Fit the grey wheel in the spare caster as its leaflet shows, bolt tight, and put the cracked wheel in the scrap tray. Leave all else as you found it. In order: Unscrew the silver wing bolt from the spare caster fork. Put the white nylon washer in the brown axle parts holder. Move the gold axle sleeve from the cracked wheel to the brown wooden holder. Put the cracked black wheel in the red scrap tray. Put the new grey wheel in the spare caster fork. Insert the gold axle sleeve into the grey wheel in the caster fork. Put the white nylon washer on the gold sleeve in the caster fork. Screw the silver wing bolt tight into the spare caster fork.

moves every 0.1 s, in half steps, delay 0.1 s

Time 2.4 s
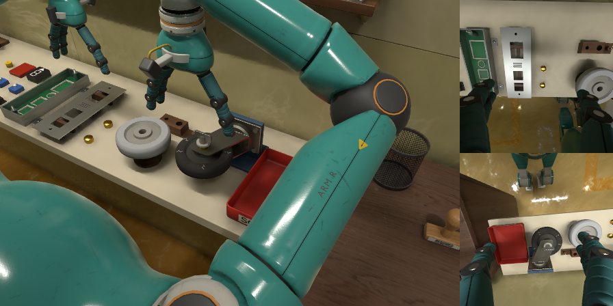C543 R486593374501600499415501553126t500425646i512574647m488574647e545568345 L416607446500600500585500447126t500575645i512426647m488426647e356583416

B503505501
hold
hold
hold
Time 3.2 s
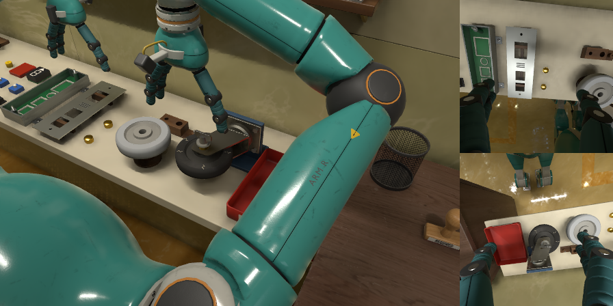C543 R486595377501600499426501567122t500430646i512568647m488568647e545564343 L418607444500600501593500463126t500575645i512426647m488426647e355581417

R507532524502562502500t500510499i500490499m500490499e505470476 L530504461500436500500
R509532526502562502500t500507499i500490499m500490499 L530504461498434500500
R509534526500562500500t500506500i500489500m500489500 L530502461498434500500
R507534524500564500500t500506500i500488500m500488500 L532504462500434500500
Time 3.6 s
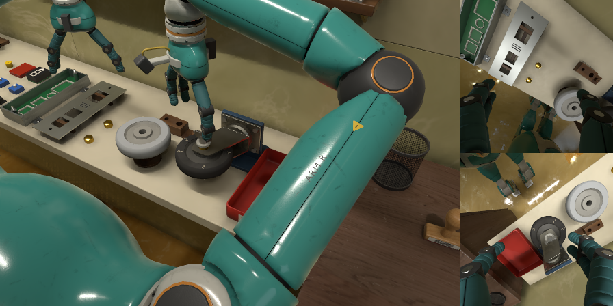C543 R487602382501600499464501593096t500441645i512555646m488555646e546560340 L424608436500600500599500511126t500575645i512426647m488426647e358580418

R505532524500564500500t500506500i500487500m500487500 L532504462500434500500
R507532524502562500500t500507500i500488500m500488500 L530502461500434500500
R507534524502562500500t500508500i500488500m500488500e500500500 L530502461498434500500
R507534524500562502500t500509500i500488500m500488500e498500502 L530504461498434500500
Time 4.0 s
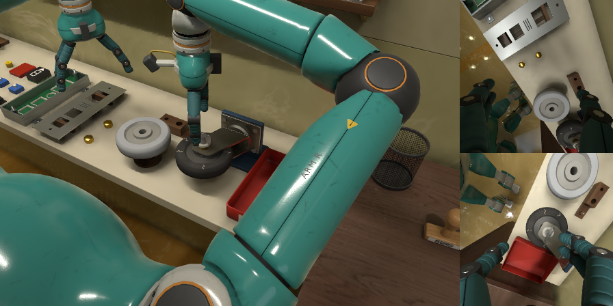C543 R489610388501600500510500599074t500449646i512540647m488540647e546561341 L430609427500600500582500557126t500575645i512426647m488426647e362580420

R507530524500562502500t500509500i500488500m500488500e496500504 L530504461500434500500
R507528522500554500500t500509500i500488500m500488500 L530502461500434500500
R505522516502542500500t500509500i500495500m500495500 L528502461500436500500
R502512508502524500500t500512500i500495500m500495500 L524502467500444500500
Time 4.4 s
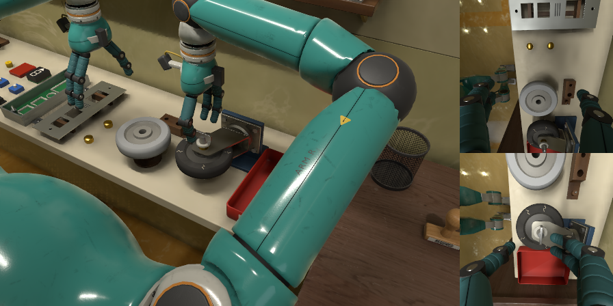C543 R490616392500600500548500588050t500460646i512527647m488527647e545562342 L437609419500600500546500589126t500575645i512426647m488426647e367579422

Rt500512500i500497500m500497500 L519502475500456500500
Rt500508500i500499500m500499500 L513502487498474500500
R500500500t500507498i500492498m500492498
Rt500503500i500499500m500499500
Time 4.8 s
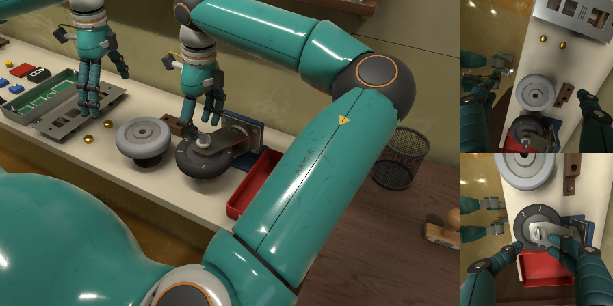C543 R490616392500600500552500586036t500471645i512524646m488524646e545562342 L440610415500600500526500596126t500575645i512426647m488426647e370578423

Rt500506499i500496499m500496499
R500500500t500513497i500492498m500492498
Rt500501501i500502501m500502501
Rt500497501
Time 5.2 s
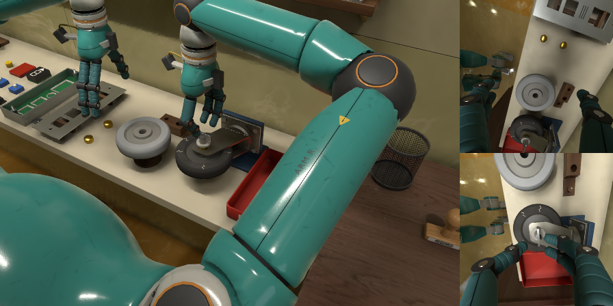C543 R490616392500600500551500586021t500481644i512518645m488518645e545562342 L439610415500600500527500596126t500575645i512426647m488426647e370578423

hold
hold
hold
R498510504500498500500t500504500i500495500m500495500
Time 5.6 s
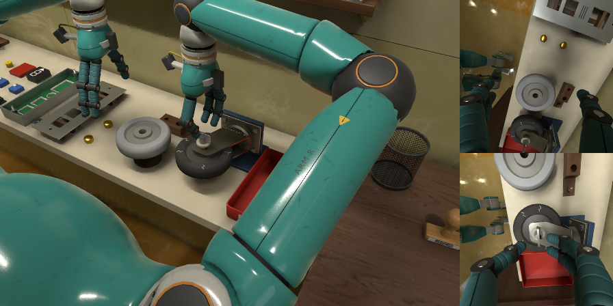C543 R490616392500600500551500586032t500475645i512524647m488524647e545562342 L439610415500600500527500596126t500575645i512426647m488426647e370578423

R498520508t500510501
R498522506500498500500i500494500m500494500
R500518504500498500500t500505500i500494500m500494500
R500518502t500506500i500494500m500494500
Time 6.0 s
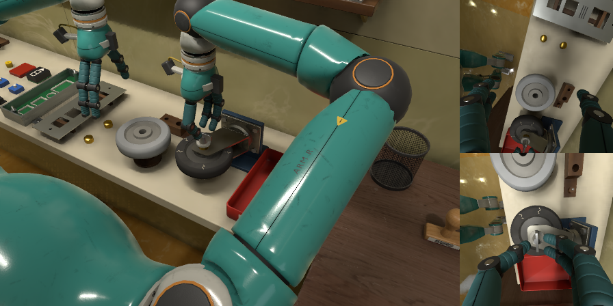C543 R490620394500600500550500587017t500484646i512518647m488518647e545564343 L439610415500600500527500596126t500575645i512426647m488426647e370578423

R500516500i500494500m500494500
R500510500t500501500i500499500m500499500
Rt500506497i500495498m500495498
Rt500511495i500491497m500491497
